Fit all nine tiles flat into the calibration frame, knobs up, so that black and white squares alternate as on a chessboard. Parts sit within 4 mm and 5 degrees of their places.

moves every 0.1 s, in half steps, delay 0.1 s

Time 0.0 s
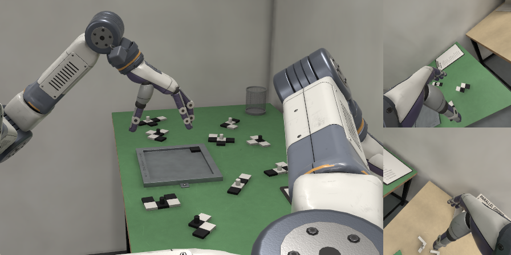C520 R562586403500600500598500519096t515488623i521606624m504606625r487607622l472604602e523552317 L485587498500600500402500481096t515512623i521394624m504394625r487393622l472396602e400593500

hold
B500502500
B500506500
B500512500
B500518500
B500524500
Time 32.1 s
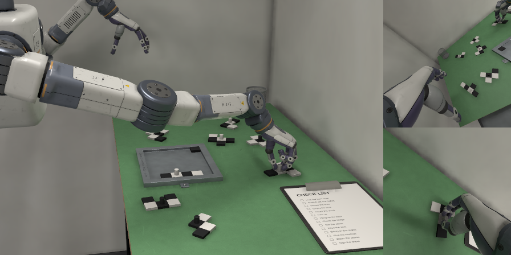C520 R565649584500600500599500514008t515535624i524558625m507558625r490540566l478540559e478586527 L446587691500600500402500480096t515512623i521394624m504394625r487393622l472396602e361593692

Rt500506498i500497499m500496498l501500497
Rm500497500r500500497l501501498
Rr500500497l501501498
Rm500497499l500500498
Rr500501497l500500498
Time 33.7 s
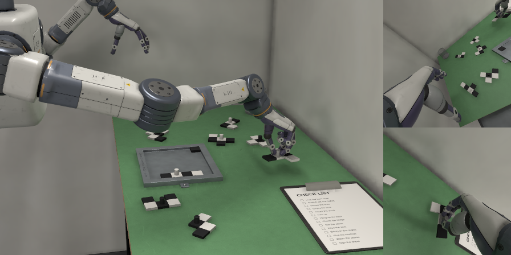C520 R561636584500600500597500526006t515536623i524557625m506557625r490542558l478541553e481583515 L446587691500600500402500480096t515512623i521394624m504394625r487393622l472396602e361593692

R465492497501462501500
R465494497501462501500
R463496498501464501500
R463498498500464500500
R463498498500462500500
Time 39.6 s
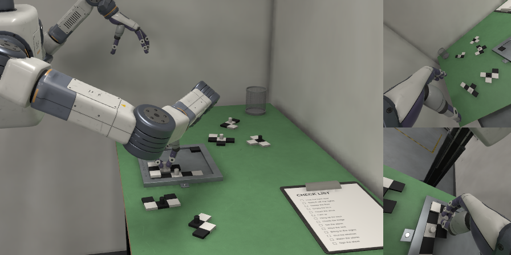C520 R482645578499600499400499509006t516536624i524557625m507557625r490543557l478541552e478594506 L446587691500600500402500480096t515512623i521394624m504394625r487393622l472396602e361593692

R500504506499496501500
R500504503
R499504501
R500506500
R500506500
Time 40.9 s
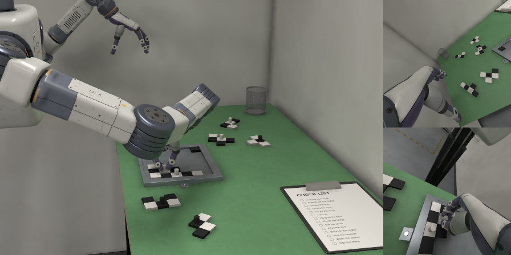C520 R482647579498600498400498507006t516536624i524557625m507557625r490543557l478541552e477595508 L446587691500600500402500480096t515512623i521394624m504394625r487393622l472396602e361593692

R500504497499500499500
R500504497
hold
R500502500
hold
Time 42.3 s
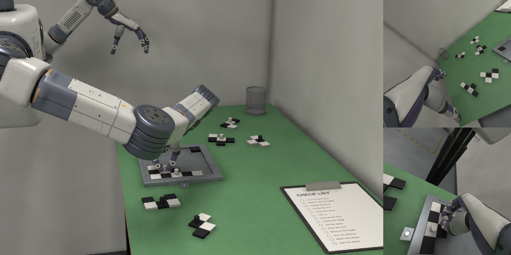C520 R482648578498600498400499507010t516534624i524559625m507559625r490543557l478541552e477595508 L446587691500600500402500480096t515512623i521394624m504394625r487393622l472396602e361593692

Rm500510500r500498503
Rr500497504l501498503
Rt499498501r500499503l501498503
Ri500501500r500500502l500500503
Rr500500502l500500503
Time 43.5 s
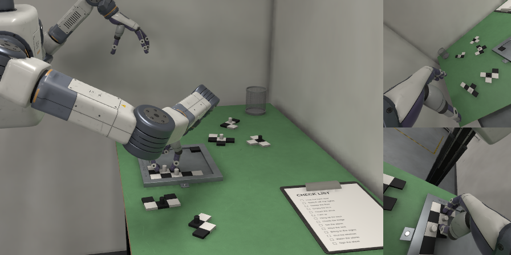C520 R482647578498600498400499507030t515524624i524569625m507569625r490540566l478540559e477594508 L446587691500600500402500480096t515512623i521394624m504394625r487393622l472396602e361593692

R500468497500506500500e508482488
R499470490500514500500
R501476483500524500500
R501484477499532501500
R501488475499536501500
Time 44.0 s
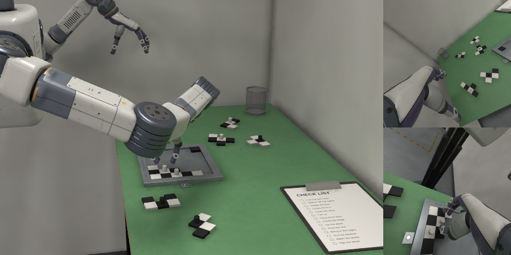C520 R482640576499600498402499519030t515524624i524569625m507569625r490540566l478540559e478592501 L446587691500600500402500480096t515512623i521394624m504394625r487393622l472396602e361593692

R500492476500536500500
R500494476500536500500
R500496476500536500500
R500496476500536500500
R500496476500536500500
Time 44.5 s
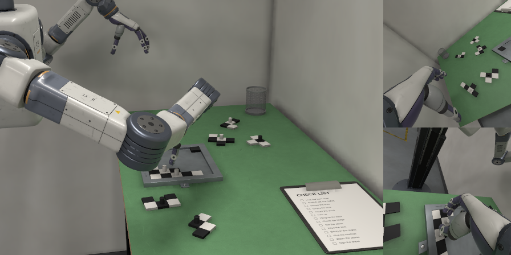C520 R482639570498600498413499549030t515524624i524569625m507569625r490540566l478540559e475594487 L446587691500600500402500480096t515512623i521394624m504394625r487393622l472396602e361593692

R500498476500536500500
R500498476500536500500
R500498476500536500500e482494447
R501500475500536500500
R501500475500536500500
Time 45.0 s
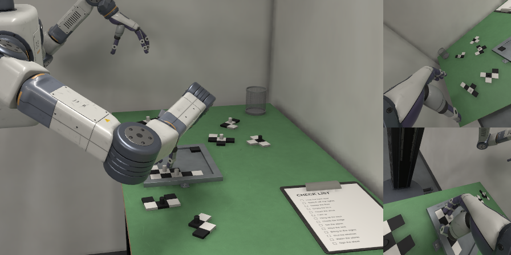C520 R482638564497600498432499574030t515524624i524569625m507569625r490540566l478540559e470594474 L446587691500600500402500480096t515512623i521394624m504394625r487393622l472396602e361593692

R500502476500536500500
R500500476500536500500
R499500474500534500500
R501500475500536500500
R500500476499536499500
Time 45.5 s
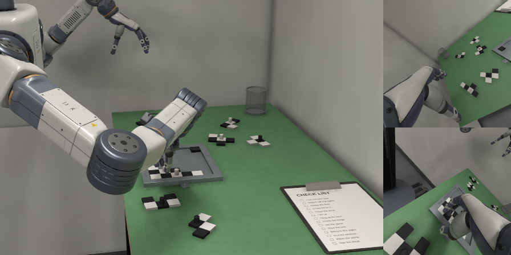C520 R482638558497600499455500589030t515524624i524569625m507569625r490540566l478540559e465593464 L446587691500600500402500480096t515512623i521394624m504394625r487393622l472396602e361593692

R500500476499536499500
R500500476501536499500
R501500475501536499500
R501500475499536499500
R500500476499536499500
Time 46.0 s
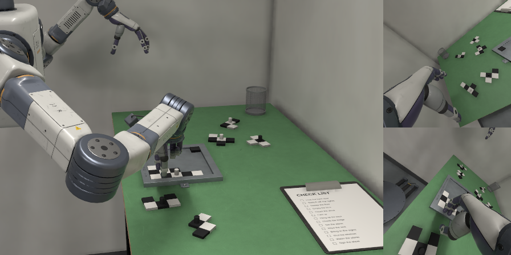C520 R482638552498600500489500599030t515524624i524569625m507569625r490540566l478540559e457591452 L446587691500600500402500480096t515512623i521394624m504394625r487393622l472396602e361593692

R498500477500536500500
R500500476500536500500
R500502476500536500500
R500502476499536499500
R498502477499534499500
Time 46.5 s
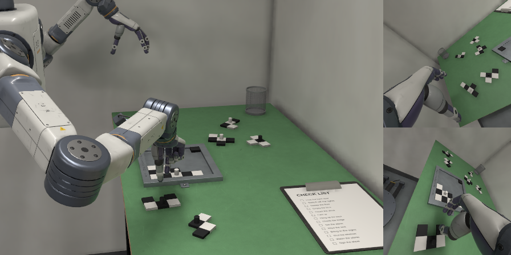C520 R482638546498600500517500598030t515524624i524569625m507569625r490540566l478540559e451589446 L446587691500600500402500480096t515512623i521394624m504394625r487393622l472396602e361593692

R500502476499536499500e479486476
R500504476500536500500
R500504476500536500500
R500506476499536499500
R500506476500536497500
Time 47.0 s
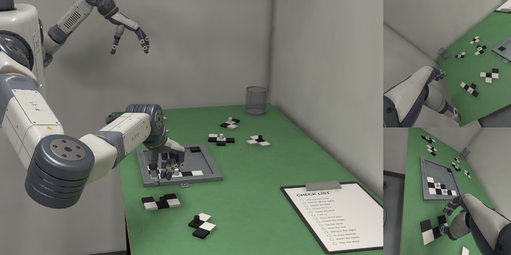C520 R482639539498600500550501587030t515524624i524569625m507569625r490540566l478540559e445587439 L446587691500600500402500480096t515512623i521394624m504394625r487393622l472396602e361593692

R500508476500534497500
R501510477499532499500
R501514483500528500500
R501516486500522500500
R500514492500512500500
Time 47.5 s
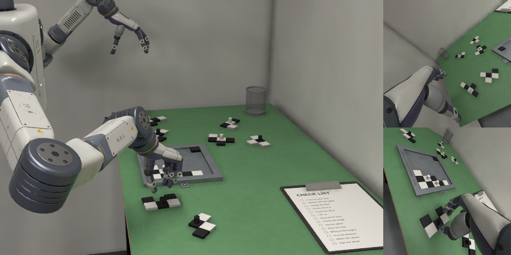C520 R482641534500600501572500570030t515524624i524569625m507569625r490540566l478540559e440588437 L446587691500600500402500480096t515512623i521394624m504394625r487393622l472396602e361593692

R500510494499506499500
R500508497
hold
hold
hold
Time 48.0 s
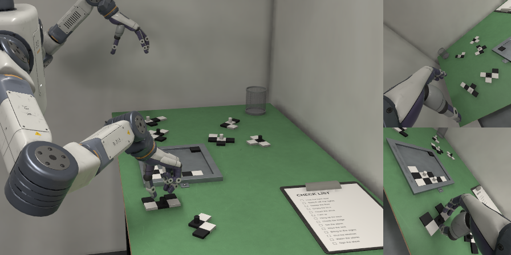C520 R482643533500600500574500567030t515524624i524569625m507569625r490540566l478540559e440588437 L446587691500600500402500480096t515512623i521394624m504394625r487393622l472396602e361593692

hold
R499506501
R499512501
R500518500
R500520500
R500520500
R500516500
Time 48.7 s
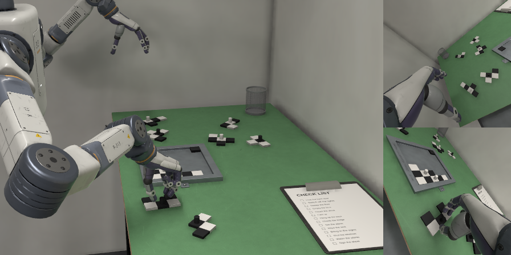C520 R482647533500600500574500567030t515524624i524569625m507569625r490540566l478540559e439590438 L446587691500600500402500480096t515512623i521394624m504394625r487393622l472396602e361593692

R501510501
hold
R500502500
hold
hold
hold
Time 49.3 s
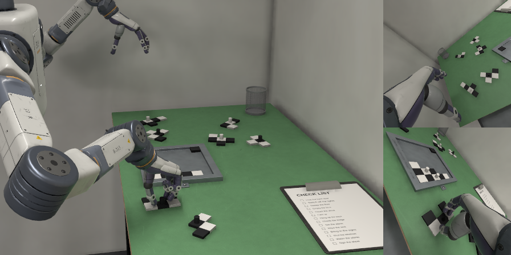C520 R482649533500600500574500567030t515524624i524569625m507569625r490540566l478540559e439591438 L446587691500600500402500480096t515512623i521394624m504394625r487393622l472396602e361593692

Rt500510500i500489500m500489500
hold
Rt500510500i500492500m500493500
Rt500502500i500496500m499496500
Rt500502500
Rt500502500m500498500
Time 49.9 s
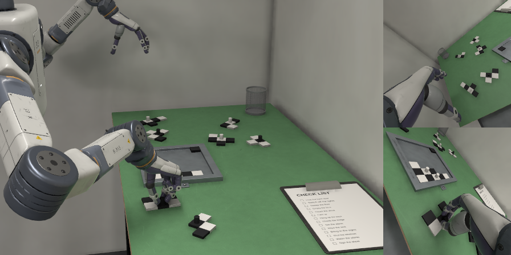C520 R482649533500600500574500567009t515534624i524558625m507559625r490540566l478540559e439591438 L446587691500600500402500480096t515512623i521394624m504394625r487393622l472396602e361593692

Ri499498499m500499499
Rt500503499i499498499m500498499r500500498l501500498
Rt500502499r500500497
Rt500503499i500498500m500497499l500500497
Rt500504499r500500497
Rl500500498
Ri499498499r500501498l500501498
hold
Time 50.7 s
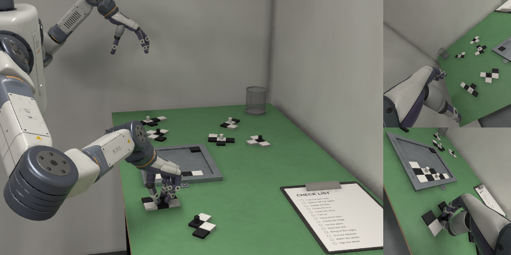C520 R482649533500600500574500567006t515535624i524556625m506557625r490540561l478540555e439591438 L446587691500600500402500480096t515512623i521394624m504394625r487393622l472396602e361593692

R500494500r499501498
R500486500
R500474500l501500499
R499464501t500505499
R501458504500498500500
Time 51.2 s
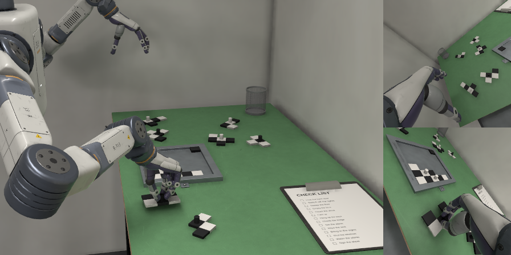C520 R482644533500600500574500567006t515535624i523556625m506557625r490541559l479541554e439589437 L446587691500600500402500480096t515512623i521394624m504394625r487393622l472396602e361593692

R502456509499494501500
R509460525500486500500i500497499m500497499r500501499
R513470542500476500500
R518480553501470501500l500500499
R521488559501466501500
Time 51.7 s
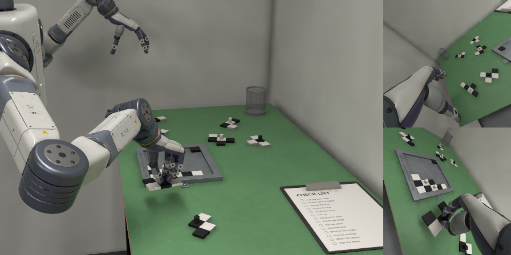C520 R484636539500600500566500575006t515535624i524556625m506557625r490542559l479541553e444589440 L446587691500600500402500480096t515512623i521394624m504394625r487393622l472396602e361593692

R521494562500464500500
R519498563500462500500t501506499m500496499
R519498563500462500500t501506498r500500499e550508552
R519500563501464499500e548506554
R519500563501464499500
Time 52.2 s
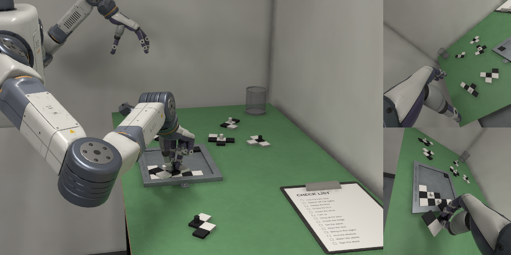C520 R489635556500600500536500593005t516536624i524555625m507557626r490542558l478541553e459593455 L446587691500600500402500480096t515512623i521394624m504394625r487393622l472396602e361593692

R519500563500464500500
R521498562500464500500
R521498562501464499500
R521500562501464499500
R521500562500464500500
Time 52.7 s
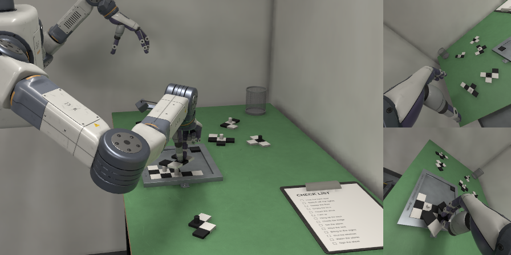C520 R495635572500600500505500600005t516535624i524555625m507557626r490542558l478541553e469594471 L446587691500600500402500480096t515512623i521394624m504394625r487393622l472396602e361593692

R521500562500464500500
R521498562501464499500
R521500562501464499500
R521500562501462499500
R519502563500462500500
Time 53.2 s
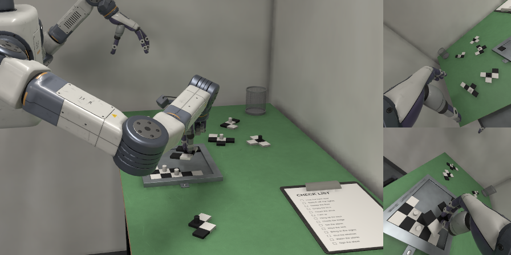C520 R500635588500600501473499596005t516536624i524555625m507556626r490542558l478541553e476594491 L446587691500600500402500480096t515512623i521394624m504394625r487393622l472396602e361593692

R519502563500464500500
R521506562501466499500
R521510559500466497500
R517520552500470497500
R513530542500476500500
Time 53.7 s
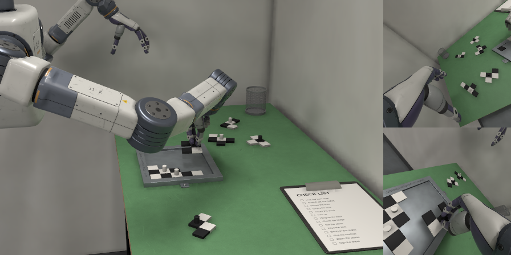C520 R505637603501600501446500584005t516536624i524555625m507556626r490542558l478541553e478591515 L446587691500600500402500480096t515512623i521394624m504394625r487393622l472396602e361593692

R509532525500486500500
R502528509
R500522500
R500514497
R500506500
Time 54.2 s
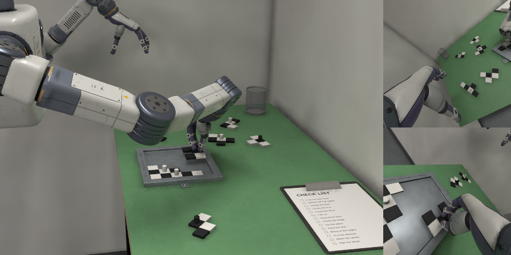C520 R506644606500600501441499580005t516536624i524555625m507556626r490542558l478541553e477592522 L446587691500600500402500480096t515512623i521394624m504394625r487393622l472396602e361593692

hold
hold
hold
R501500499i500498500m499496498
hold
hold
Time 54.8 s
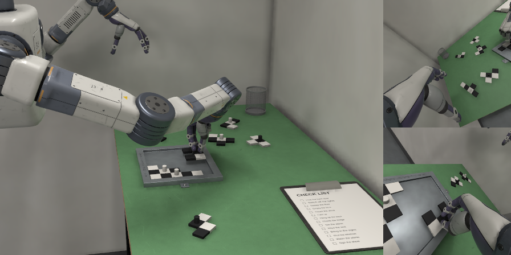C520 R506644606501600501441500581005t516536624i524556625m506556625r490542558l478541553e477592522 L446587691500600500402500480096t515512623i521394624m504394625r487393622l472396602e361593692

hold
R500502500501492501500
R501502499504486504500
R501502499504486504500
R500502500503490503500
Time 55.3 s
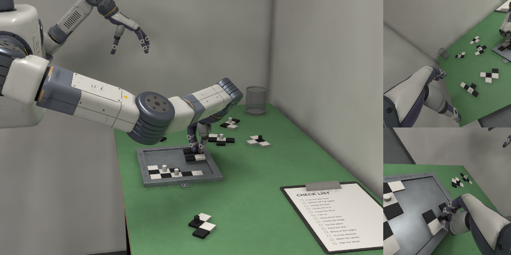C520 R506645605499600503436497577005t516536624i524555626m506556625r490542558l478541553e476592524 L446587691500600500402500480096t515512623i521394624m504394625r487393622l472396602e361593692

hold
hold
hold
hold
hold
R504500499500498508500t499506499
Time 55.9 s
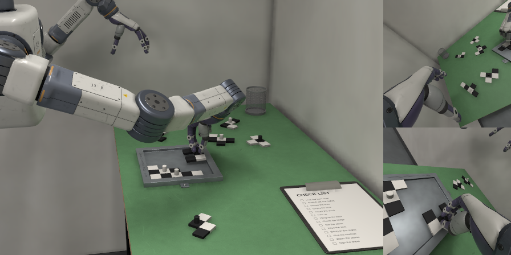C520 R506645606498600503434496575005t516536624i524555626m506556625r490542558l478541553e476592525 L446587691500600500402500480096t515512623i521394624m504394625r487393622l472396602e361593692

R506502500501496516500e498478537
R504506502501496513500
R501510501t499504498
R500508500t499502499m500497499r500500501e501494504
R500506497m500498499r500500502l500500501e504492499
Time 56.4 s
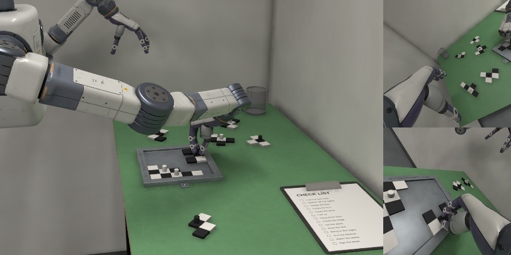C520 R506646606490599503432491573005t515535624i524555625m506556625r490542558l478541553e476589531 L446587691500600500402500480096t515512623i521394624m504394625r487393622l472396602e361593692

Rt499503499l501500502
R500502500
Rr500499501
hold
Rt499504499m500497499
hold
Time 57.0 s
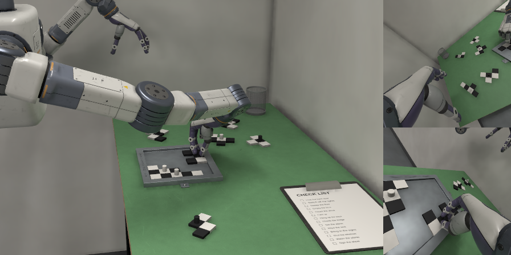C520 R507647606491599503433491573005t515535624i524555625m506556625r490541560l479541555e476588531 L446587691500600500402500480096t515512623i521394624m504394625r487393622l472396602e361593692

hold
hold
R500502503497502500500
Re503490503
R500502503497502500500
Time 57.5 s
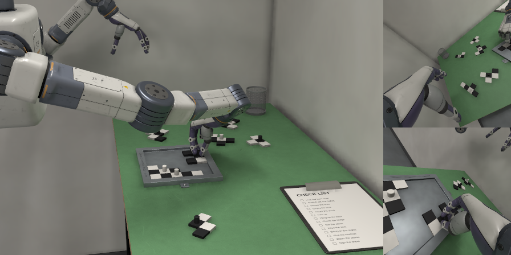C520 R507647606490600502433492574005t515535624i524555625m506556625r490541560l479541555e476587532 L446587691500600500402500480096t515512623i521394624m504394625r487393622l472396602e361593692

R501502501
Re500492500
hold
hold
R500500500500500500500
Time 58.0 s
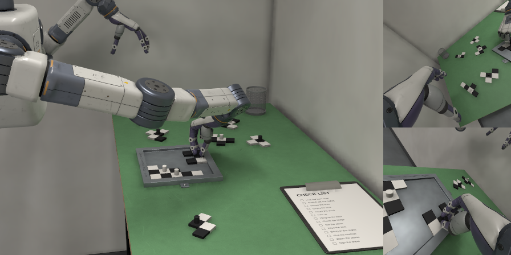C520 R507647606491600502434493574005t515535624i524555625m506556625r490541560l479541555e477586532 L446587691500600500402500480096t515512623i521394624m504394625r487393622l472396602e361593692

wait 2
Rt500502500i500499500m500499500
Rt499500500i500499500m500499500
Rt500498500i500502500m500502500
Rt500496500i500505500m500504500
Rt500489500i500513500m500512500r500500501l500500501
Rt500491500i500513500m500512500r500500502l500499502
Ri499509500m500508500r500500503l500498503
Ri499503500
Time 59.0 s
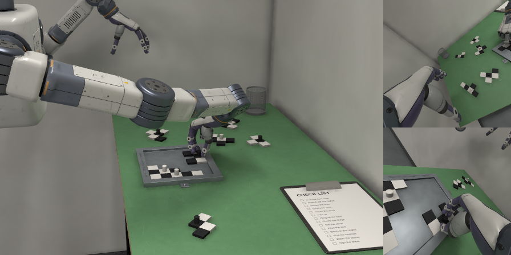C520 R507647606491600502434493574028t515525624i524568626m506569626r490541562l479540556e477586532 L446587691500600500402500480096t515512623i521394624m504394625r487393622l472396602e361593692

Rr500500502l500500502
Rr500500502
Rl500500502
hold
Rr500499501
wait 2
R499494501
R500484500
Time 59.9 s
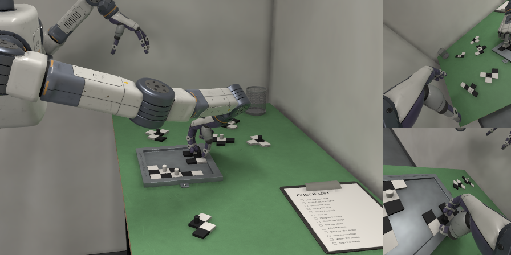C520 R507647606491600502434493574031t515524624i524569626m506570626r490540566l478539560e477586532 L446587691500600500402500480096t515512623i521394624m504394625r487393622l472396602e361593692

R500474497
R502468490500502500500
R500466470499508499500
R499468445499514499500
R497478419499520499500e521498376
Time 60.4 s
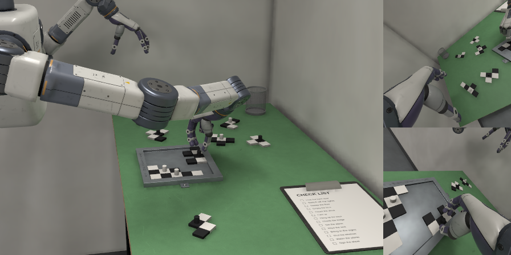C520 R507640601492600501437494578031t515524624i524569626m506570626r490540566l478539560e480584520 L446587692500600500402500480096t515512623i521394624m504394625r487393622l472396602e361593692

R496488409500522500500
R498496405497522500500
R498500405497522500500
R498500405499522499500
R495500405499522499500e477494391
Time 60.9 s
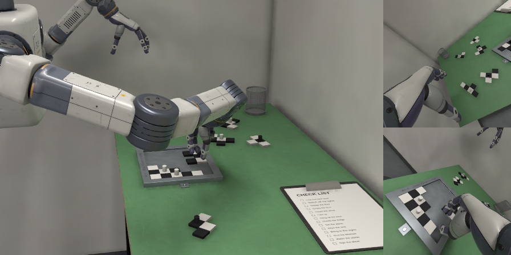C520 R506638577494600501453496588031t515524624i524569626m506570626r490540566l478539560e479585489 L446587691500600500402500480096t515512623i521394624m504394625r487393622l472396602e361593692

R497500404499524499500e473490395
R498500405499524499500e468488402
R499500404499524499500
R499500404499522499500
R498500402499522499500
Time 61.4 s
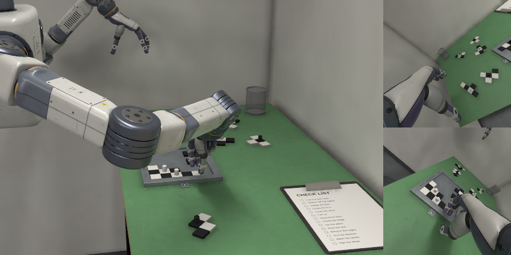C520 R505638556496600501470497595031t515524624i524569626m506570626r490540566l478539560e473582469 L446587691500600500402500480096t515512623i521394624m504394625r487393622l472396602e361593692

R499500404499522499500
R498500405499522499500
R496500406499524499500e447474429
R496500406497524497500
R496502406497522497500
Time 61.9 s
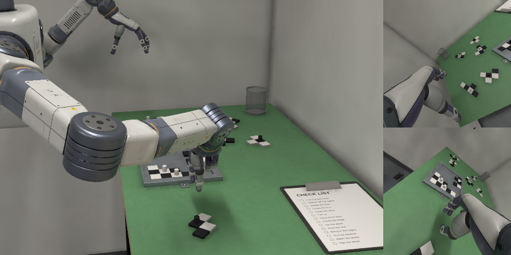C520 R505638531498600501490499600031t515524624i524569626m506570626r490540566l478539560e460579449 L446587691500600500402500480096t515512623i521394624m504394625r487393622l472396602e361593692

R496508409499522499500
R497514413499520499500
R499520436499516499500
R501522459499510499500
R500520482
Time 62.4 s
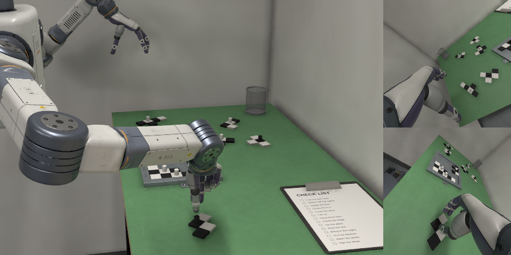C520 R504641512500600500507500600031t515524624i524569626m506570626r490540566l478539560e446574436 L446587691500600500402500480096t515512623i521394624m504394625r487393622l472396602e361593692

R500514492
R501508499
hold
hold
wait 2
R499506501
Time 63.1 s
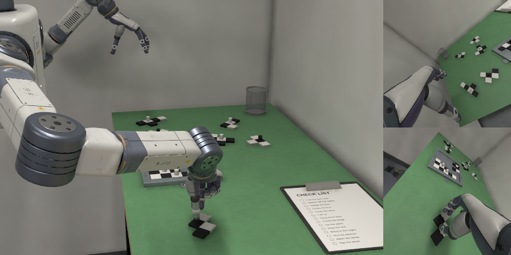C520 R504643510500600500508500600031t515524624i524569626m506570626r490540566l478539560e445574436 L446587691500600500402500480096t515512623i521394624m504394625r487393622l472396602e361593692

R499512501
R500520500
R500522500
R500520500
R500516500
